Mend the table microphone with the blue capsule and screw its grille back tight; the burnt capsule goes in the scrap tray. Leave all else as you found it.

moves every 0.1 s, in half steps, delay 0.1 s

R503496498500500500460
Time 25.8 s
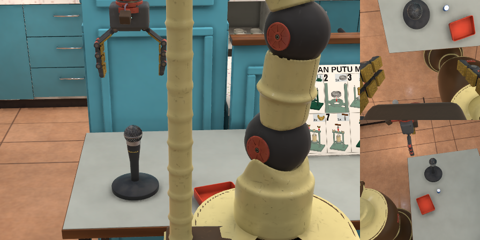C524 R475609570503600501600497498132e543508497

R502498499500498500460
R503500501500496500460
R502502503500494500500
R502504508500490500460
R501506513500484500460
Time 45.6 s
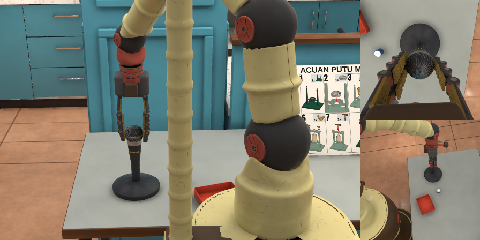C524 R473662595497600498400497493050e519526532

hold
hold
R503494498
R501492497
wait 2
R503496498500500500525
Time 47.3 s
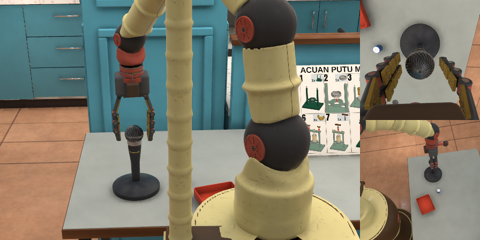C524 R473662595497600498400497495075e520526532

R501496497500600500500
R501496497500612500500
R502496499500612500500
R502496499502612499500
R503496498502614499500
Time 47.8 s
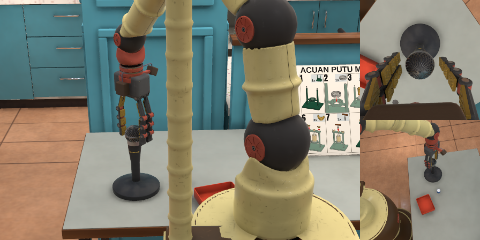C524 R472662595497600501439497579075e519526532

R503496496500614500500
R503496498500612500500
R502496499500612500500
R502498499500612500500
R501498497500614500500
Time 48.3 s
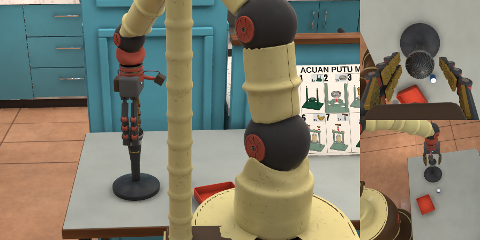C524 R472662596500600503536497593075e519527532

R502496499500614500500
R502494499500612500500
R503496498500612500500
R503496496502602499500
R501496497502564499500
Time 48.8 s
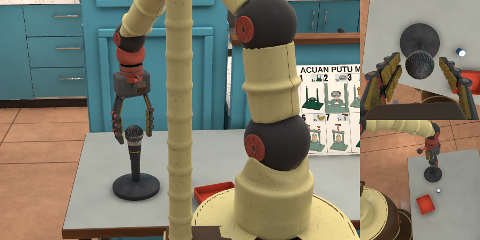C524 R472662596503600502596497529075e519527532

R501496497
hold
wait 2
R501496497501500502460
R501496497501500502460
R503496496500500500460
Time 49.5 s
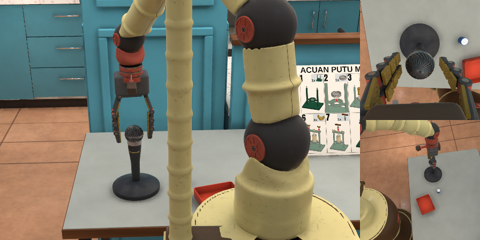C524 R471662596503600502599497510075e520526531

hold
hold
R502496499500500500460
R502496499500500500460
R502496499500500500460
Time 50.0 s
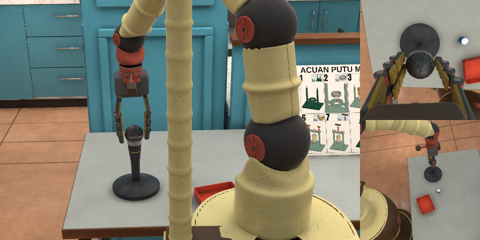C524 R472662596503600502599496511054e519527532

R502498499501500502490
R502498499501500502490
R502498499500500500490
hold
hold
hold
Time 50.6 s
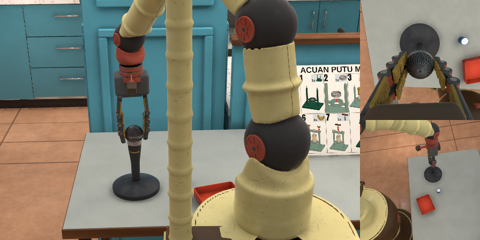C524 R472662596503600502599496511050e519527532

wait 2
R501496497500490500500
R503496496500452500500
R503496498500414500500
R503496498500394500500
R503496498500392500500
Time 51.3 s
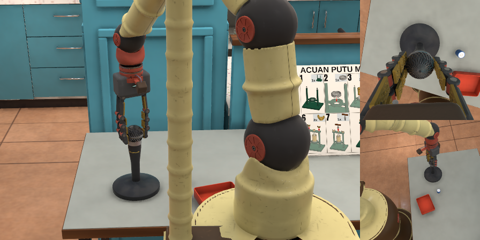C524 R472662596502600503587497550050e520526532

R502496499500390500500
R502496499500390500500
R502496499500392500500
R502496499500392500500
R501496497500392500500
